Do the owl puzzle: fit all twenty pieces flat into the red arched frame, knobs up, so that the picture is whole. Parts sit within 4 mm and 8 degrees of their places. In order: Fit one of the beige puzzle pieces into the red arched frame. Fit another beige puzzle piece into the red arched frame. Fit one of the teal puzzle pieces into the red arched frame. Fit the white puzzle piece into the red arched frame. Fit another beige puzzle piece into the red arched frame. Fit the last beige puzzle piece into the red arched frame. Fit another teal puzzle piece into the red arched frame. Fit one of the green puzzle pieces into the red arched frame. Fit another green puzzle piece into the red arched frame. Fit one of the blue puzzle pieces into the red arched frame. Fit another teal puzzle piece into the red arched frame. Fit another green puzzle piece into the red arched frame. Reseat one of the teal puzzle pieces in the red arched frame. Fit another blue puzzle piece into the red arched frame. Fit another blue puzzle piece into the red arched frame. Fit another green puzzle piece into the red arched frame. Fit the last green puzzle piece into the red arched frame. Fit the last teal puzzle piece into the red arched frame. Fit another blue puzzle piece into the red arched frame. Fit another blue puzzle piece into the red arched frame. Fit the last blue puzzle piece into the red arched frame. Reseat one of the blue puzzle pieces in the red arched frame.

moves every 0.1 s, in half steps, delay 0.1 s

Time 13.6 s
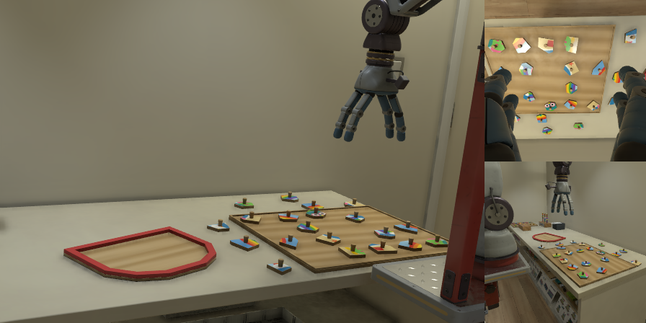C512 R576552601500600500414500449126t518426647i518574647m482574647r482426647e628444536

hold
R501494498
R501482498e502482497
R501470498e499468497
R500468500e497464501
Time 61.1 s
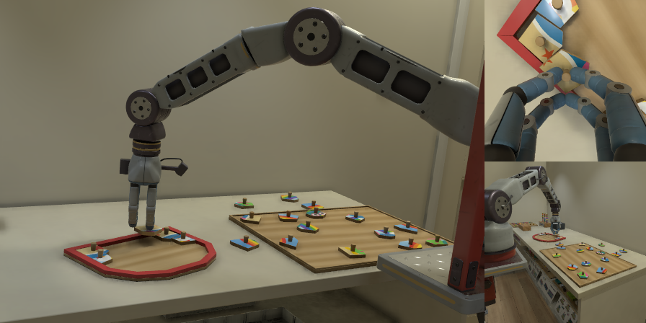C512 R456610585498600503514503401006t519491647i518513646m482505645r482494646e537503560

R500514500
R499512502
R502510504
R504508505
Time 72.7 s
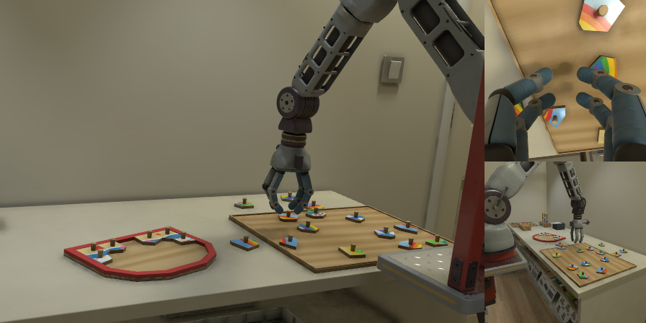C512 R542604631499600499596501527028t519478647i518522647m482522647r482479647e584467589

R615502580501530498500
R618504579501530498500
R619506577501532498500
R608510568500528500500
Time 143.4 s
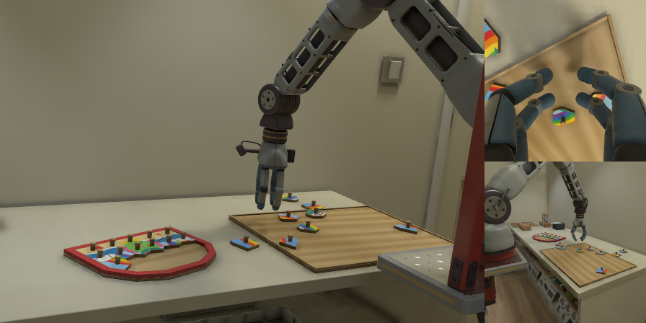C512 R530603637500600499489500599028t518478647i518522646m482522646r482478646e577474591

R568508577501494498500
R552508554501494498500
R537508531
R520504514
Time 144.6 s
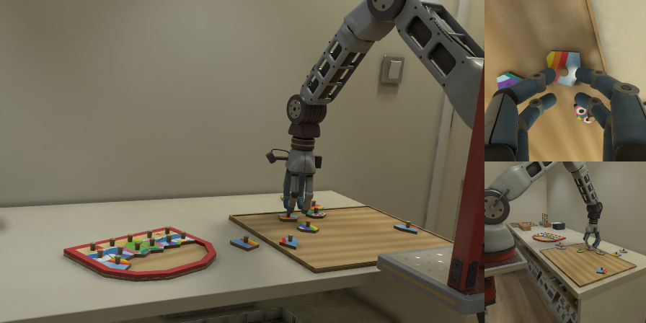C512 R545611652501600500484500599019t518483647i518518647m482518646r482481646e582479601

R500510500t500506500i500495500m500496500r500504500
Rt500506500i500495500m500496500r500504500
Rt500506500i500495500m500496500r500504500
Rt500500499i500499500m500496501r500504501
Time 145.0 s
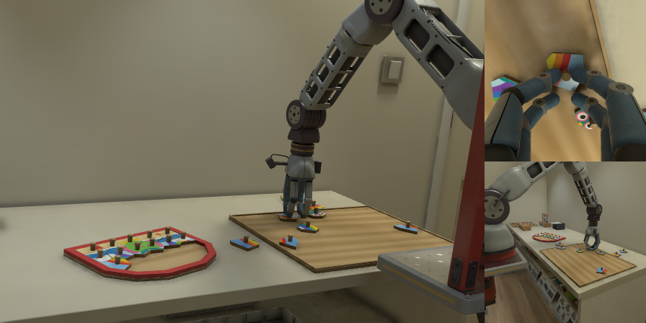C512 R545613652500600500484500599009t518489647i518514647m482514646r482485646e581480601

Ri500500499m500496500r500504500
Ri500500499m500495500r500505500
Rm500494500r500506500
Rm500495500
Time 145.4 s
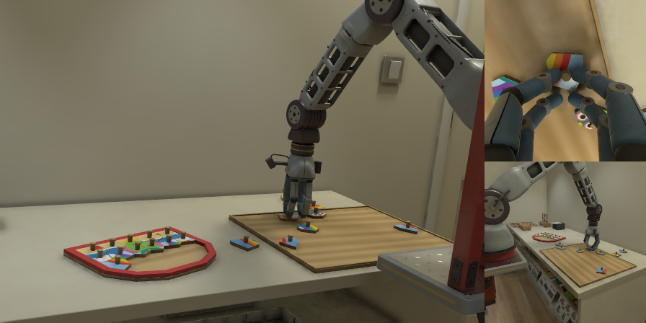C512 R545613652500600500484500599010t518489646i518515647m482509647r482490647e581480601

R500496500m500495500r500505500
R500482500t500503499i500494498m500495497r500505497
R498464496t500507497i500488495m500490494r500510494
R487456483500506500500t500510496i500485494m500486492r500514492
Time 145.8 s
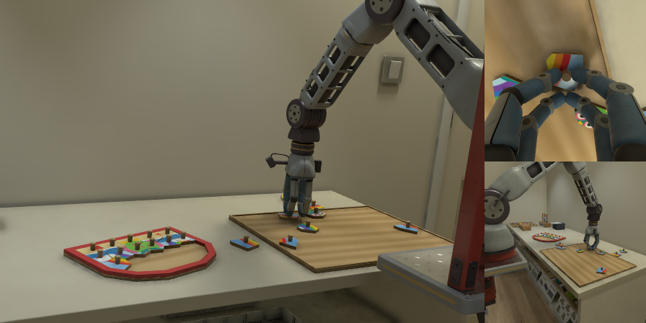C512 R545611652500600500484500599008t518489646i518514646m482506647r482493647e582478600

R474460466500514500500r500513493
R459476443500522500500
R446490426500528500500t500509496
R436500411500534500500
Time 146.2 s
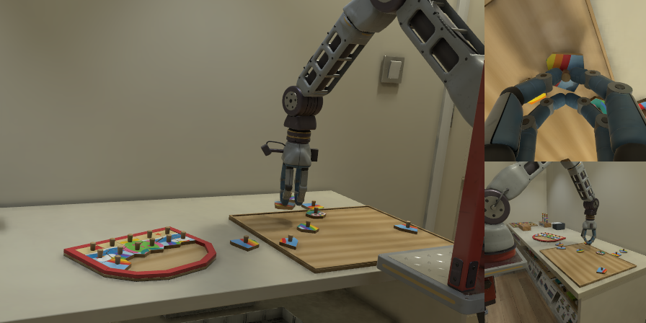C512 R538604643500600500496500600006t518490646i518512646m482505646r482494645e579473592

R430502403499536502500
R429504400499538502500
R429502400500540500500
R432500399498540499500
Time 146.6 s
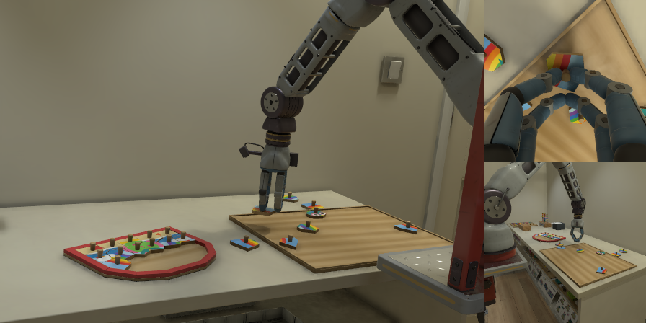C512 R524604623500600500522500597006t518490646i518512646m482505646r482494645e571471581

R432498399497538501500
R432498399499538502500
R428496397500538500500
R425502398500540500500
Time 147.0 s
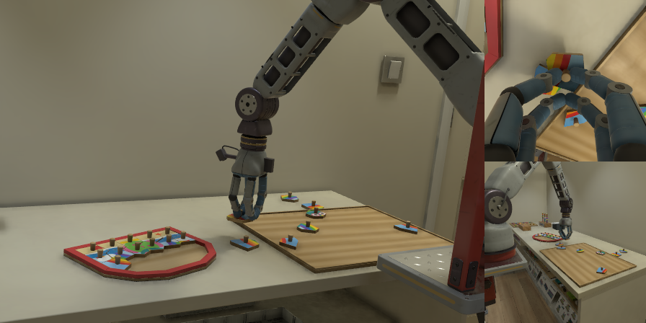C512 R511604605500600500545500589006t518490646i518512646m482505646r482494645e565471572

R426510401500538500500
R433512409499534502500
R444510423499530502500
R458506445499522502500
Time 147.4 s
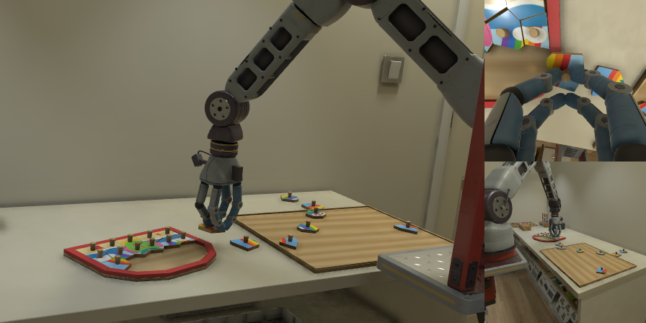C512 R494606582500600500569500572006t518490646i518512646m482505646r482494645e555475559

R472508465498514499500
R487506483
R496502495499502502500
hold
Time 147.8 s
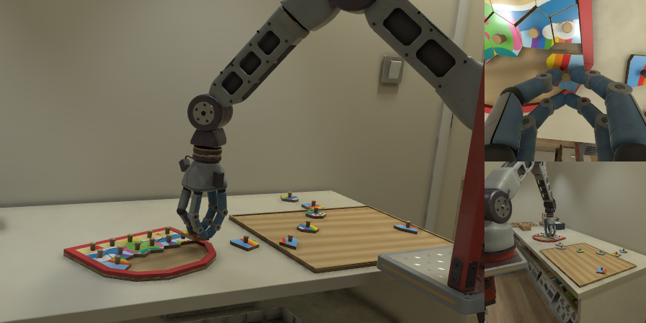C512 R489607576501600499576500566006t518490646i518512646m482505646r482494645e552477557

hold
R499512502
R498524503
R498526503
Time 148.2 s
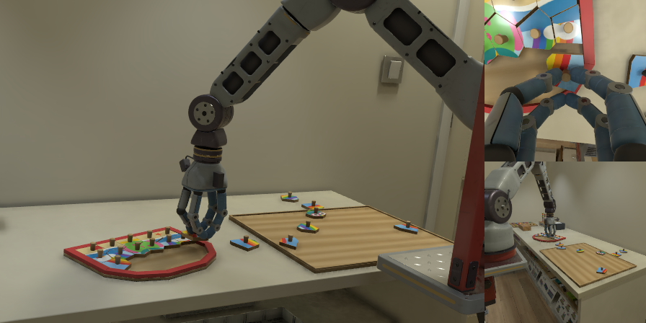C512 R489608576500600499576501565006t518490646i518512646m482505646r482494645e551478557

R499518502
R500514500
R499514502
R498512503
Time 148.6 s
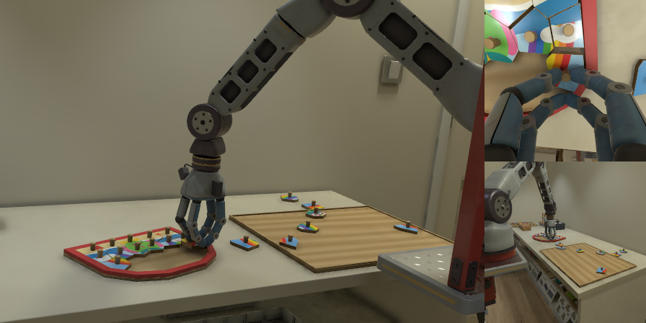C512 R489612576500600499576501565006t518490646i518512646m482505646r482494645e550480558

R499508506
hold
hold
R500500500
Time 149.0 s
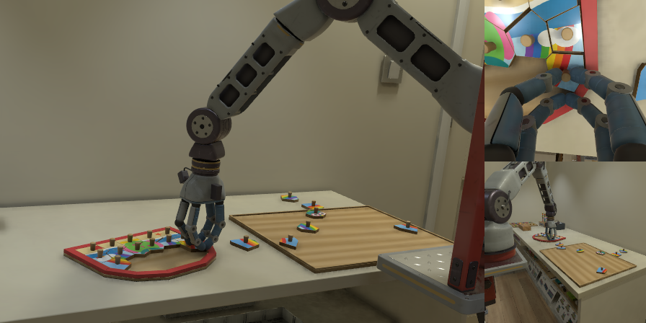C512 R489614577500600499576501565006t518490646i518512646m482505646r482494645e549481558

hold
R500500500501502498500t500507497i500491497m500490496r500510496
R499500502t500502499i500497499m500497499r500503499
R499502502500500500500t500499500i500501500m500501500r500499500
R501502503
Rt500499500
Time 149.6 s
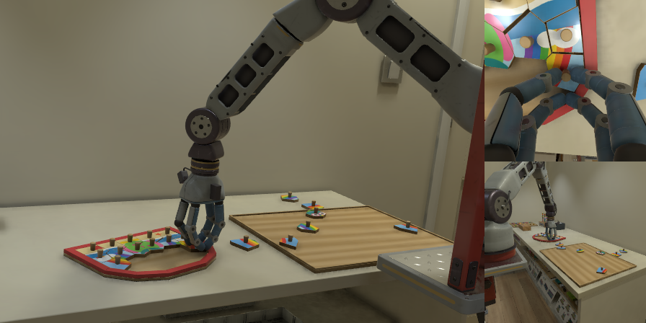C512 R489614578500600500576500565009t518489646i518514646m482507646r482493646e549481559

Rt500499500i500501500m500501500r500499500
R500498500t500497500i500503500m500503500r500497500
R499482502t500492500i500507500m500509500r500491500
R504464505t500490500i500510500m500513500r500487500
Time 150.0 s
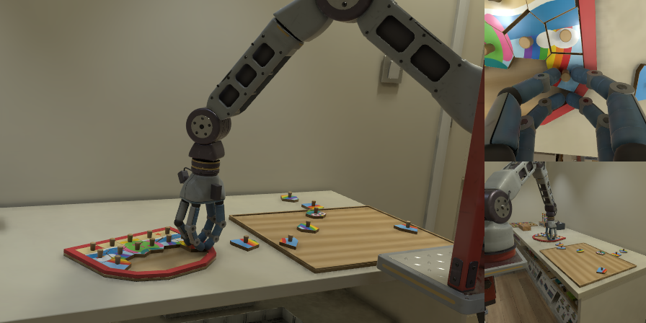C512 R489613578500600499576500565015t518485646i518517646m482510646r482490646e550481558

R521454512t500493500m500512500
R542458523i500504501r500493501
R570472534i500500501
R592490545i500498500
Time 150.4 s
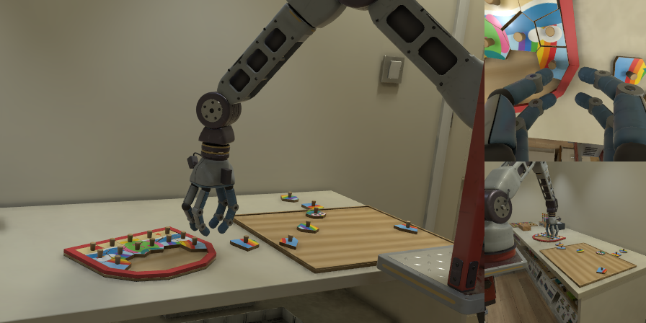C512 R497605582500600500576500565029t518478646i518524647m482521646r482479647e557473560

R609500555i500498500r500499500
R617502562
R620500568
R621500571
